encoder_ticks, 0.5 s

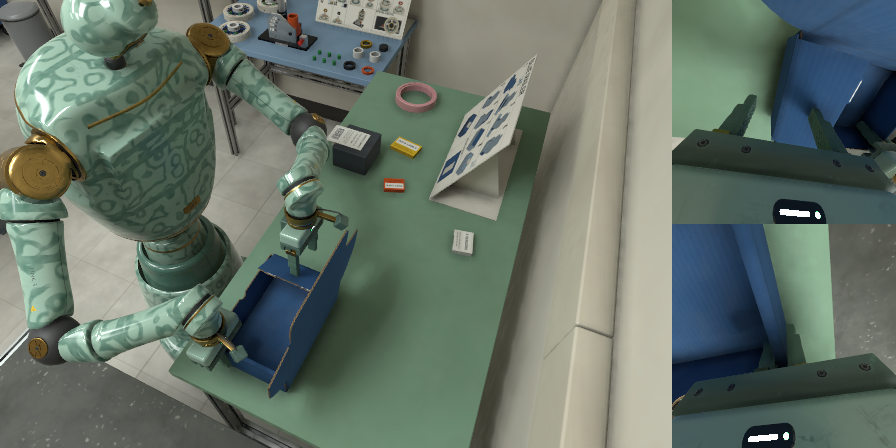R joints 38 39 -33 109 94 -131 -98, 469 -263 806, 9 1 -100, 8 -100 0, 9. L joints 70 6 -59 87 105 -132 119, 507 -10 895, 4 -11 -99, 8 -99 11, 74. Torso joints 275. Base. Camera 859 -461 1726, -32 54 -78, 87 50 -1
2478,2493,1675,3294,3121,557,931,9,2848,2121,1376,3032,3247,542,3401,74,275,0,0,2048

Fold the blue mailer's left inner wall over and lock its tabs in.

2478,2493,1676,3293,3121,557,927,0,2853,2100,1349,2997,3234,532,3405,74,275,0,0,2048
